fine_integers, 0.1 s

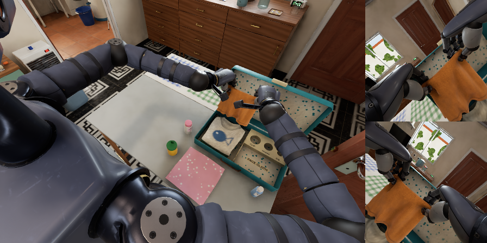R 647 -247 252, 43 13 -89, 86 24 45, 3, tips 15 42 122, 23 60 126, 4 60 126, -13 55 122, -28 55 109. L 655 -119 249, 43 -15 -89, -85 27 -45, 2, tips 19 -42 123, 22 -60 127, 4 -58 126, -12 -50 122, -28 -52 109. Base. Camera 87 -258 765, 47 33 -82, 57 -82 -1
64706,-24672,25154,17012,22422,5383,282,1528,4240,12229,2287,6040,12566,422,6003,12595,-1303,5454,12219,-2764,5507,10926,65453,-11912,24913,-16596,22821,-5500,180,1874,-4234,12306,2182,-6009,12674,376,-5819,12640,-1231,-5028,12184,-2764,-5220,10889,0,0,0

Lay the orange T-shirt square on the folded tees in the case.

65076,-24956,24346,17046,22161,5560,0,2044,7405,10392,1985,3819,11606,469,4707,11981,-1282,5325,12166,-2758,5503,10927,65949,-12381,24104,-16399,22802,-5672,0,1774,-5734,11706,1995,-4421,12072,413,-5032,12218,-1231,-5019,12184,-2761,-5188,10886,0,0,-2
